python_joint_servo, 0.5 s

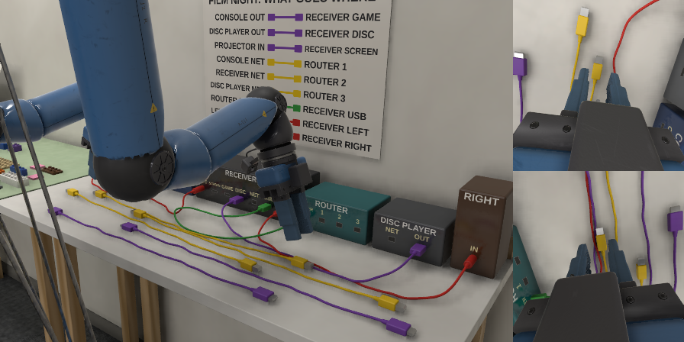R joints -7 0 101 -20 -102 93, 433 -251 67, 0 -34 -94, -100 0 0, 28. L joints 6 0 101 -20 -98 81, 432 327 68, 0 34 -94, 100 0 0, 28. Torso joints 682. Base. Camera -264 -700 426, 75 59 -29, 62 -79 0
right.servo_j([-0.118, -0.002, 1.756, -0.358, -1.785, 1.619])
right.gripper.move(0.028)
left.servo_j([0.104, -0.007, 1.767, -0.345, -1.714, 1.406])
left.gripper.move(0.028)
torso.move(0.682)
base.move(0.000, 0.000, 0.000)

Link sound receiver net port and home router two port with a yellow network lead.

right.servo_j([-0.050, -0.013, 1.751, -0.239, -1.745, 1.589])
right.gripper.move(0.024)
left.servo_j([0.094, -0.011, 1.690, -0.353, -1.634, 1.431])
left.gripper.move(0.024)
